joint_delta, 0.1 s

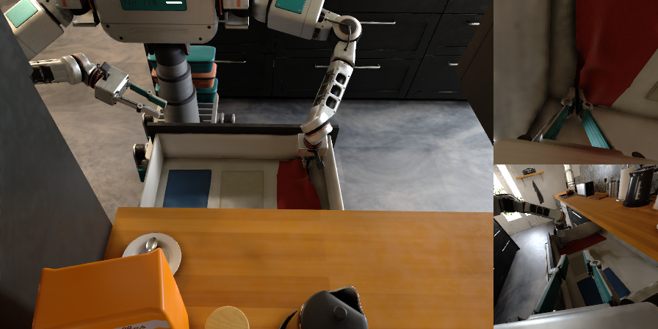R joints 61 46 -71 134 -129 39 3, 431 31 1035, 23 90 -36, 97 -26 -2, 36. L joints 64 73 -90 95 111 -95 -127, 400 536 737, -25 4 -97, 0 -100 -4, 2. Torso joints 288. Camera 1275 317 1791, -63 -1 -77, -1 100 0

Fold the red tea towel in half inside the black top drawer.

R500500500500501500500500 L524501504522534452536503
